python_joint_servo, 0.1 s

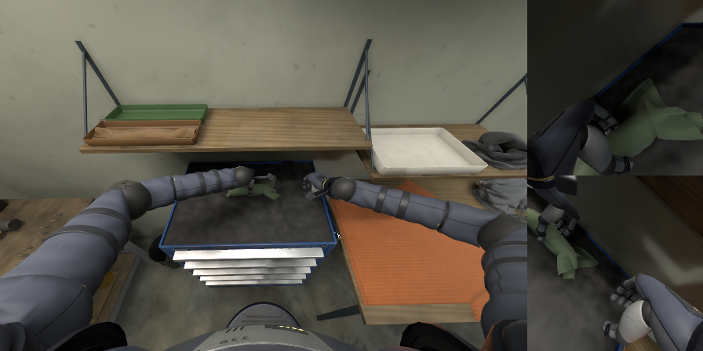R joints 57 52 -86 103 25 -42 59, 567 -189 1047, 15 5 -99, 94 30 15, 38, tips 15 21 124, 21 73 126, 4 73 125, -12 73 121, -27 75 109. L joints 64 20 -94 75 29 -57 77, 630 61 1001, 3 0 -100, -100 0 -3, 40, tips 18 -3 124, 22 -58 127, 4 -56 126, -13 -54 122, -28 -86 110. Torso joints 936. Base. Head 0 49. Camera 129 0 1645, 66 0 -75, 0 -100 0
right.servo_j([0.998, 0.903, -1.496, 1.795, 0.434, -0.725, 1.036])
right.gripper.move(0.038)
right.move_thumb(0.015, 0.021, 0.124)
right.move_index(0.021, 0.073, 0.126)
right.move_middle(0.004, 0.073, 0.125)
right.move_ring(-0.012, 0.073, 0.121)
right.move_little(-0.027, 0.075, 0.109)
left.servo_j([1.123, 0.347, -1.648, 1.308, 0.514, -0.989, 1.348])
left.gripper.move(0.040)
left.move_thumb(0.018, -0.003, 0.124)
left.move_index(0.022, -0.058, 0.127)
left.move_middle(0.004, -0.056, 0.126)
left.move_ring(-0.013, -0.054, 0.122)
left.move_little(-0.028, -0.086, 0.110)
torso.move(0.936)
base.move(0.000, 0.000, 0.000)
head.move(0.001, 0.849)

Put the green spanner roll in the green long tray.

right.servo_j([0.997, 0.903, -1.496, 1.796, 0.433, -0.725, 1.036])
right.move_little(-0.027, 0.076, 0.109)
left.servo_j([1.129, 0.356, -1.644, 1.331, 0.519, -1.005, 1.347])
left.gripper.move(0.024)
left.move_thumb(0.017, -0.034, 0.121)
left.move_index(0.020, -0.040, 0.120)
left.move_middle(0.005, -0.047, 0.122)
left.move_ring(-0.012, -0.050, 0.121)
left.move_little(-0.028, -0.090, 0.109)
head.move(0.001, 0.848)
